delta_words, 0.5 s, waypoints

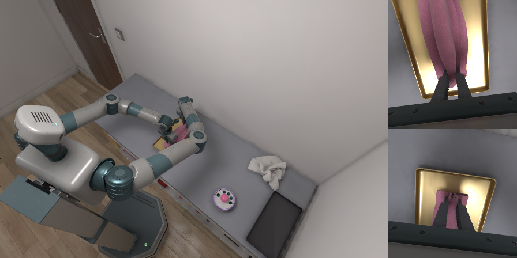R -74 1248 874, -1 100 0, 80 0 -60, 19. L -186 1246 717, 0 100 0, 80 0 -60, 17. Base. Camera 1283, -1 83 56, 100 1 0

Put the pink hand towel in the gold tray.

R left 1 down 7 away 1 tipaway 0 close 9 L left 3 down 9 away 1 tipaway 0 close 8 B500500500
